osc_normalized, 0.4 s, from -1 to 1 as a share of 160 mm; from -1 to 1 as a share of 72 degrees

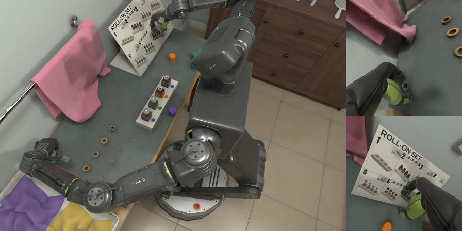R 352 -426 983, 0 0 -100, 91 -42 -1, 33, tips 15 23 124, 23 71 125, 6 71 125, -10 41 66, -21 39 60. L 618 240 810, 8 3 -100, -34 94 0, 28, tips 15 -17 124, 15 -76 125, 7 -43 74, -10 -40 66, -21 -39 60. Base. Camera 95 491 1836, 7 -49 -87, -97 -25 6

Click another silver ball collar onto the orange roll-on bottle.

[0.000, 0.000, 0.000, 0.000, 0.000, 0.000, 0.31, 0.000, 0.000, 0.000, 0.000, 0.000, 0.000, 0.000, 0.000, 0.000, 0.000, 0.000, 0.000, 0.000, 0.000, 0.000, 0.000, 0.000, 0.000, 0.000, 0.000, 0.000, 0.66, -0.005, -0.032, 0.000, 0.001, 0.040, 0.000, 0.000, 0.000, 0.000, 0.000, 0.000, 0.000, 0.000, 0.000, 0.000, 0.000, 0.000, 0.000]
